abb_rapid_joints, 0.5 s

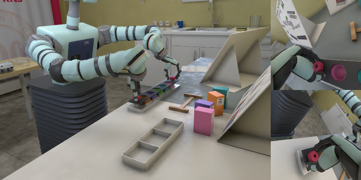R joints 84 43 -40 56 150 -131 -40, 609 -182 58, 0 0 -100, -50 87 0, 30, tips 12 18 105, 20 61 105, 5 61 105. L joints 101 44 -76 90 101 -125 154, 625 128 59, 0 0 -100, -71 -71 0, 31, tips 13 -18 104, 20 -61 105, 5 -62 105. Torso joints 130. Base. Camera 1070 -879 384, -52 79 -33, 84 54 -5
T_ROB_R: MoveAbsJ [84.0,43.0,-39.6,55.8,150.5,-130.6,-40.4], vmax, fine, tool0;
T_ROB_R: g_MoveTo 30.3;
T_ROB_R: Set_thumb [11.8,17.8,104.5];
T_ROB_R: Set_index [19.7,60.6,105.3];
T_ROB_R: Set_middle [4.7,60.9,105.1];
T_ROB_L: MoveAbsJ [101.0,44.1,-76.2,90.3,101.5,-125.0,154.3], vmax, fine, tool0;
T_ROB_L: g_MoveTo 31.0;
T_ROB_L: Set_thumb [12.9,-17.7,104.4];
T_ROB_L: Set_index [20.5,-60.8,105.3];
T_ROB_L: Set_middle [5.4,-61.7,105.4];
Set_torso [130.5];
Set_base [0.0,0.0,0.0];

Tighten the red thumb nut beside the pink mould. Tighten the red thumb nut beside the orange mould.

T_ROB_R: MoveAbsJ [80.8,45.6,-37.6,62.2,144.5,-121.6,-35.4], vmax, fine, tool0;
T_ROB_R: g_MoveTo 9.8;
T_ROB_R: Set_thumb [12.6,23.4,104.5];
T_ROB_R: Set_index [19.7,55.6,105.3];
T_ROB_R: Set_middle [5.6,56.9,104.8];
T_ROB_L: MoveAbsJ [97.7,46.6,-72.5,94.3,94.6,-119.8,142.4], vmax, fine, tool0;
T_ROB_L: g_MoveTo 22.9;
T_ROB_L: Set_thumb [12.4,-21.7,104.4];
T_ROB_L: Set_index [20.5,-55.8,105.3];
T_ROB_L: Set_middle [5.4,-60.5,105.0];
Set_base [0.0,-0.2,0.0];
